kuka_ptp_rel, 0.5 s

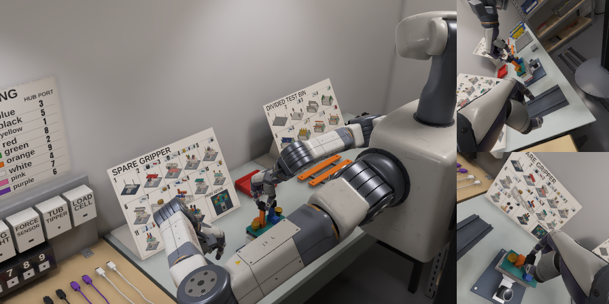R joints 60 17 -84 110 26 -94 83, 480 31 184, -2 -1 -100, 100 5 -2, 9, tips 15 30 124, 15 63 125, 7 45 63, -10 43 56, -22 41 51. L joints 25 71 -40 108 103 -64 -66, 415 297 169, 0 0 -100, -9 100 0, 25, tips 15 -19 124, 15 -74 125, 6 -44 74, -10 -40 66, -21 -39 60. Torso joints 818. Base. Camera -325 947 1059, 63 -60 -50, -69 -72 0

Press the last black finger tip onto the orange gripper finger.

R: PTP_REL {A1 -0.38, A2 0.43, A3 -0.17, A4 -0.02, A5 -0.40, A6 0.52, A7 -0.06}
R: GRIP(0.0)
L: PTP_REL {A1 0.01, A2 0.01, A3 0.00, A4 0.05, A5 -0.02, A6 0.00, A7 0.06}
L: GRIP(24.6)
